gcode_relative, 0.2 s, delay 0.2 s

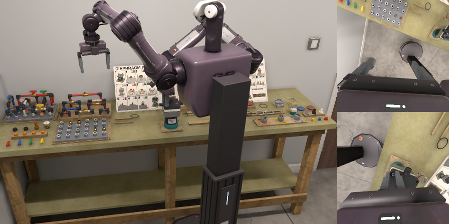R 401 72 183, 0 0 -100, 98 20 0, 14. L 314 467 496, 0 0 -100, 0 -100 0, 110. Base. Camera -1135 756 1064, 80 -36 -49, -41 -91 0

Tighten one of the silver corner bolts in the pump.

T1 G91 G1 X-0.4 Y0.1 Z-0.8 A0.1 B0.0 C24.2 S0.1
